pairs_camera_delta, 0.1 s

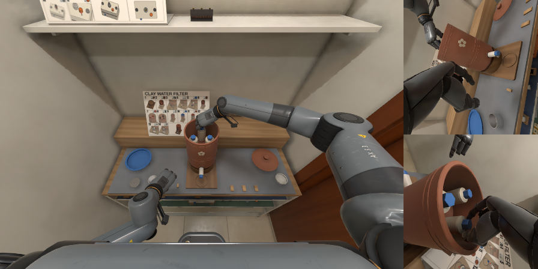R 1 -48 745, -22 21 95, -92 27 -27, 16, tips 17 24 123, 26 70 125, 6 43 74, -13 40 66. L -165 218 630, -30 31 90, -58 69 -43, 20, tips 17 -21 124, 26 -72 125, 6 -44 74, -13 -40 66. Base. Head 0 50. Camera 876, 0 -64 -77

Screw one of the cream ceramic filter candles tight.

R: position x=-1 y=+0 z=+0 rotation rx=+0.0 ry=-5.7 rz=-6.8 grip=+1 thumb thumb_x=+0 thumb_y=+0 thumb_z=+0 index index_x=+0 index_y=+0 index_z=+0 middle middle_x=+0 middle_y=+0 middle_z=+0 ring ring_x=+0 ring_y=+0 ring_z=-1 | L: position x=-1 y=+0 z=+0 grip=+1 thumb thumb_x=+0 thumb_y=+1 thumb_z=+0 index index_x=+0 index_y=-1 index_z=+0 middle middle_x=+0 middle_y=+0 middle_z=+0 ring ring_x=+0 ring_y=-1 ring_z=-1 | base forward=+0 left=+0 turn_left=+0.0 | head pan=+0.2 tilt=+0.0
